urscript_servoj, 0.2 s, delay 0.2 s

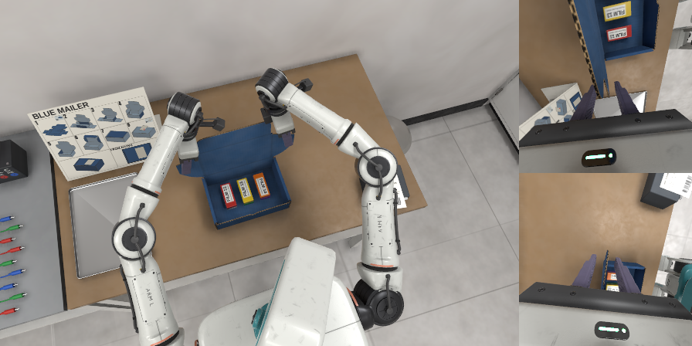R joints 118 18 -108 57 -70 106 -52, 553 -201 196, -6 -19 -98, -100 5 5, 44. L joints 115 2 -104 44 -71 108 -54, 560 104 196, -4 19 -98, -100 5 5, 44. Torso joints 305. Base. Camera 97 40 1181, 35 -12 -93, -31 -95 1
servoj([2.0516, 0.3074, -1.8827, 0.9973, -1.2265, 1.8536, -0.9019]) # right
rq_move(167) # right
servoj([2.0021, 0.0426, -1.8186, 0.7743, -1.2370, 1.8765, -0.9406]) # left
rq_move(168) # left
set_torso([0.305])
set_base([0.000, 0.000, 0.0000])

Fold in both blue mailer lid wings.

servoj([2.0506, 0.3077, -1.8825, 0.9982, -1.2270, 1.8528, -0.9010]) # right
rq_move(247) # right
servoj([2.0016, 0.0387, -1.8189, 0.7674, -1.2377, 1.8783, -0.9439]) # left
rq_move(255) # left
set_base([0.000, 0.000, -0.0002])
